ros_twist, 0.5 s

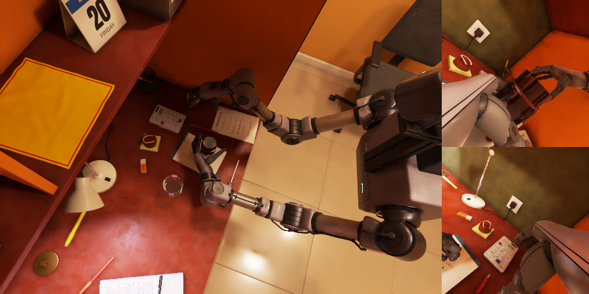R 670 -212 173, 15 8 -98, 99 5 16, 89, tips 15 -5 124, 25 98 126, 5 99 125, -15 98 122, -38 93 108. L 605 -84 110, -31 -95 -7, -95 31 -4, 96, tips 15 12 123, 26 -105 124, 5 -106 125, -16 -107 122, -39 -99 105. Base. Camera 626 386 1125, -6 -41 -91, -98 -17 14

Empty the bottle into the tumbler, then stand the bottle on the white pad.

right_twist: {linear: {x: 0.000, y: 0.000, z: 0.000}, angular: {x: 0.00, y: 0.00, z: 0.00}}
right_gripper: {position: 0.089}
right_thumb: {thumb_x: 0.000, thumb_y: 0.000, thumb_z: 0.000}
right_index: {index_x: 0.000, index_y: 0.000, index_z: 0.000}
right_middle: {middle_x: 0.000, middle_y: 0.000, middle_z: 0.000}
right_ring: {ring_x: 0.000, ring_y: 0.000, ring_z: 0.000}
right_little: {little_x: 0.000, little_y: 0.000, little_z: 0.000}
left_twist: {linear: {x: 0.017, y: 0.058, z: 0.028}, angular: {x: 0.00, y: 0.00, z: 0.00}}
left_gripper: {position: 0.096}
left_thumb: {thumb_x: 0.000, thumb_y: 0.000, thumb_z: 0.000}
left_index: {index_x: 0.000, index_y: 0.000, index_z: 0.000}
left_middle: {middle_x: 0.000, middle_y: 0.000, middle_z: 0.000}
left_ring: {ring_x: 0.000, ring_y: 0.000, ring_z: 0.000}
left_little: {little_x: 0.000, little_y: 0.000, little_z: 0.000}
cmd_vel: {linear: {x: 0.000, y: 0.000}, angular: {z: 0.000}}
